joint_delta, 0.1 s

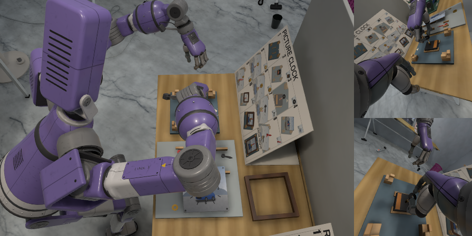R joints 149 27 -117 112 80 -38 44, 500 34 70, 0 0 -100, 65 76 0, 9, tips 18 30 107, 18 63 108, 6 44 65, -10 42 57. L joints 98 49 -45 86 95 -84 -40, 568 212 77, 0 0 -100, -32 95 0, 30, tips 15 -24 124, 21 -69 126, 4 -69 125, -12 -70 122. Torso joints 305. Base. Camera 241 -540 1043, 15 48 -86, 93 -36 -4

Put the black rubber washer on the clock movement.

R498500499504487500514491t500504498i500495498m500500500r500499501 L500500500500500500500501t500500500i500500500m500500500r500500500 B500500500
